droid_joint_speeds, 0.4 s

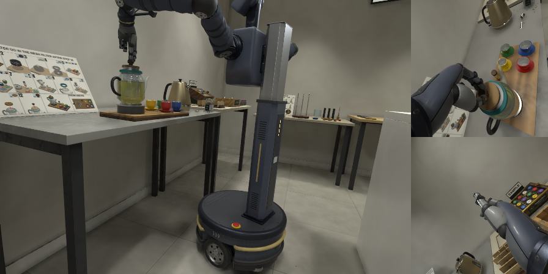R joints 30 115 -70 87 53 76 133, 388 -548 1170, 36 93 8, 90 -37 23, 0, tips 64 96 80, 23 80 105, 5 84 111, -13 79 106, -32 68 91. L joints 66 118 -64 97 133 -73 -60, 310 564 1062, 1 -1 -100, -79 61 -1, 14, tips 14 -31 124, 23 -57 125, 6 -63 125, -10 -41 62, -21 -40 56. Torso joints 668. Base. Camera -601 1156 931, 61 -77 -19, -77 -63 7

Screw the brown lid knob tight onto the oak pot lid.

[0.00, 0.00, 0.00, 0.00, 0.00, 0.00, 0.00, 1.00, 0.000, 0.000, 0.000, 0.000, 0.000, 0.000, 0.000, 0.000, 0.000, 0.000, 0.000, 0.000, 0.000, 0.000, 0.000, 0.00, 0.01, 0.01, 0.01, 0.00, 0.00, 0.01, 1.00, 0.001, -0.003, 0.000, 0.000, 0.000, 0.000, 0.001, 0.003, -0.003, 0.000, 0.000, 0.000, 0.000, 0.000, 0.000, 0.000, 0.000, 0.000, 0.000]
